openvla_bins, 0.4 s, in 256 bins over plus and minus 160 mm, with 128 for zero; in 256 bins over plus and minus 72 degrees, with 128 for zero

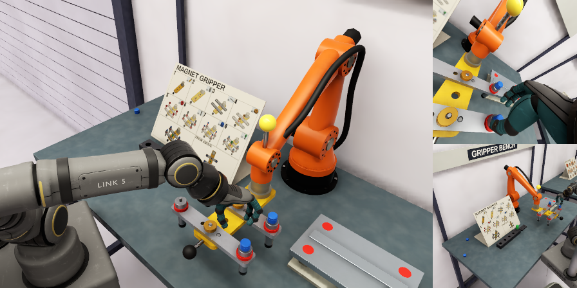R 41 159 711, 2 82 57, 95 -19 23, 38, tips 13 14 104, 18 64 106, 3 65 105. Base. Camera 782, 1 -80 -60

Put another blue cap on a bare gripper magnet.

129 128 128 128 128 128 120 128 128 128 128 128 128 128 128 128 127 129 128
